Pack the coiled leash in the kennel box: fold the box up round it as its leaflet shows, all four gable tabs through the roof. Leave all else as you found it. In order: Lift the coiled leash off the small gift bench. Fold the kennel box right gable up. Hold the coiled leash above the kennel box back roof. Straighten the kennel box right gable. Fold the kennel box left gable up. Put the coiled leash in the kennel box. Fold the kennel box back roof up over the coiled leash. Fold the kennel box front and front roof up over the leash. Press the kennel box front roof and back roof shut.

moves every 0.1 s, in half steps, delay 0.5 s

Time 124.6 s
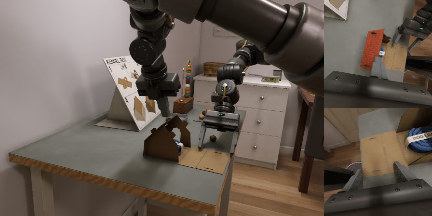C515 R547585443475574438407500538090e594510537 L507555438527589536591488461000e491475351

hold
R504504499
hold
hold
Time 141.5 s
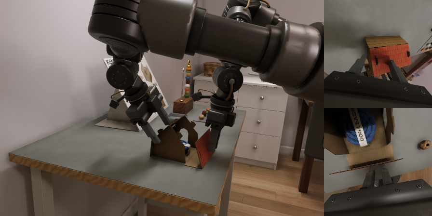C515 R542580436489599505543500590019e565475481 L505568434551583523542453578065e486492358

hold
hold
R514504492496500491500 L502508499
R530508484493500481500 L502510499
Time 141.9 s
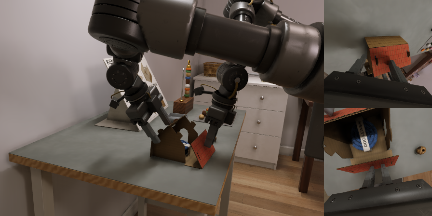C515 R539577438479597510543500590019e565472478 L505568434551583523542453578065e486492358

R539518480489500477500 L502512499
R538528481489500478500
R527536487490500480500 L502512499
R513538495493500483500e488532509
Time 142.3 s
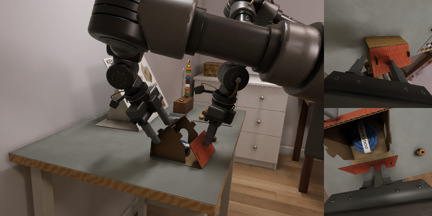C515 R539577438478597510543500590019e566471478 L505568434551583523542453578065e486492358

R502532499496500489500e491524506 L501514497
R498524501498500494500
R498514501
R497506503 L503512497496500501497
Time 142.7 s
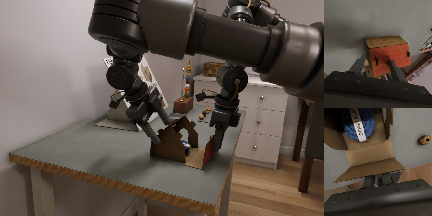C515 R546581434492600504543500590019e565475480 L505568434551583523542453578065e486492358

R495502504
R493500503
R494500502
hold
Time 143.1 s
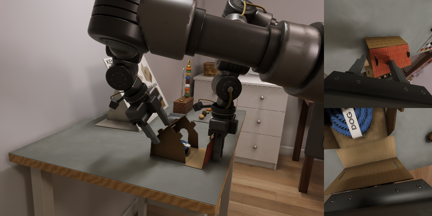C515 R547586434499600501543500590019e563481481 L505568434551583523542452578066e486492358

hold
hold
hold
hold
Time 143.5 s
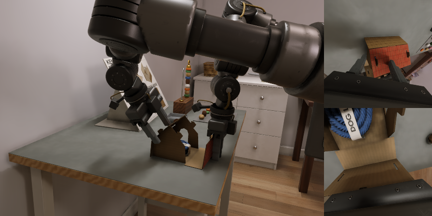C515 R546587435499600501543500590019e562481482 L505568435552582524541452578063e486493358

hold
R498502501
R497502499499500498500
hold
R498504501499500498500
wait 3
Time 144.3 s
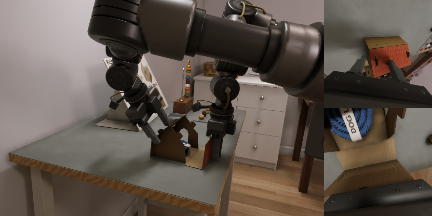C515 R546587435499600501543500590019e562481482 L505568435552582524541452578063e486493358

R494504502
R493502505
R491502506
R491502504
R493502503
hold
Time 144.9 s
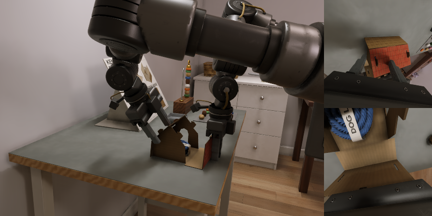C515 R546587435500600500543500590019e562482482 L505568434551582524541452578063e486493358

hold
R493502503
R491500504
R491496504
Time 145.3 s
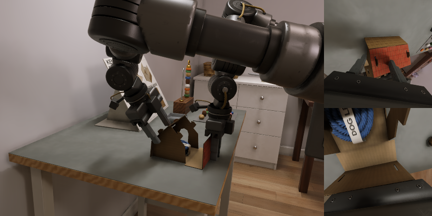C515 R545587435500600500543500590019e563482482 L505568434551582524541452578063e486493358

R491490504501502504500
R491484504503502507500
R491482504504500509500
R489482504504500509500
R489484504504500511500
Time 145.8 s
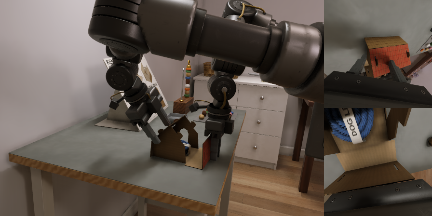C515 R545587435501600500543500590019e562482482 L505568434551583524541452578063e486493358

R487486505505500513500
R487488505506500515500
hold
R491498504
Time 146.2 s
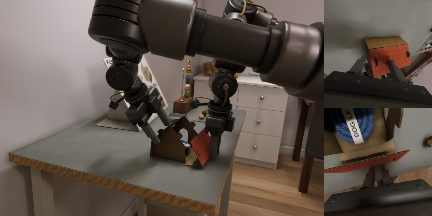C515 R544584435498600501543500590019e563480482 L505568434551583524541452578063e486493358

hold
hold
R489496504504502509500
R485490506507502517500
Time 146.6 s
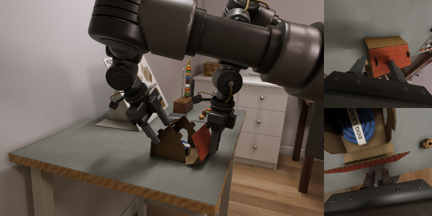C515 R543581436490599505543500590019e564476480 L504568434551583524541452578063e486493358

R483486507511500522500
R483490507510500520500
R484492508508500516500
R482494509505502513500
R482496509
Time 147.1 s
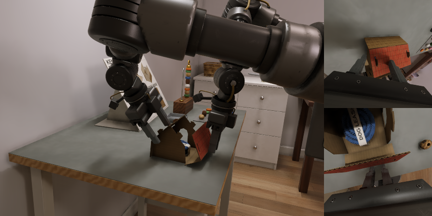C515 R543581436489599505543500590019e564476480 L504568434551583524541452578063e486493358

R482498509
R485502506501500502500
hold
hold
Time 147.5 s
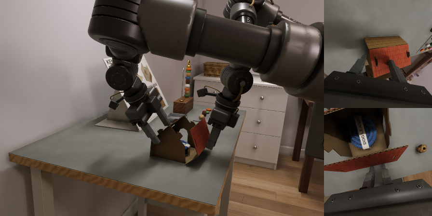C515 R541578437477597511543500590019e565472476 L504568434551583524541452578063e486493358

hold
R491504504503500501500
R487500505503500503500
R485500506501500504500
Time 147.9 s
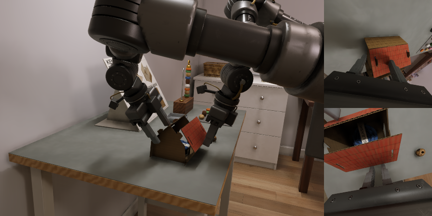C515 R538576438474596512543500590019e565471476 L504568434551583524541452578063e486493358

R485500506502500506500e502494493
R486500508
R486502508504500505500
R486502508
R488502507
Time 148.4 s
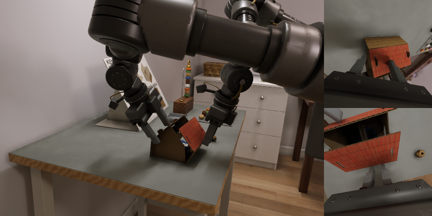C515 R538576438472595514543500590019e565471475 L504568434551583524541452578063e486493358

hold
hold
hold
R496506501
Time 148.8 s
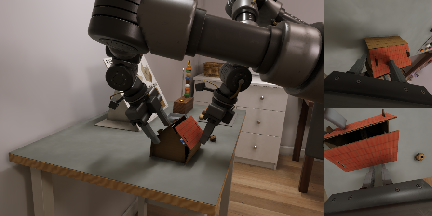C515 R535575439469594515543500590019e566470474 L504568434551583524541452578063e486493358

R494506502
R494506502
R494506502
R493506505
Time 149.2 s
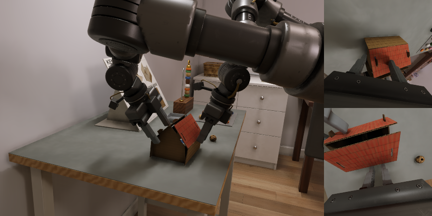C515 R534575440469594515544500590019e566470474 L504568434551583524541452578063e486493358

R493506505
R493506505
hold
R497506503
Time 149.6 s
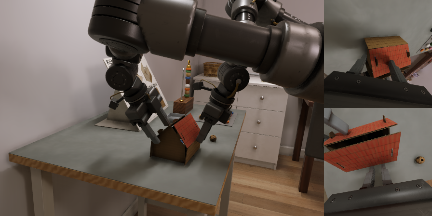C515 R533575440468594515544500590019e566470474 L504568434551583524541452578063e486493358

hold
R498506501
R498506501
hold
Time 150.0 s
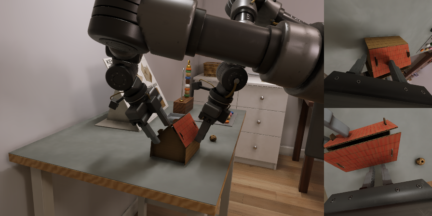C515 R532575441468594515544500590019e566470475 L504568434551583524541452578063e486493358

hold
hold
R499506503
hold
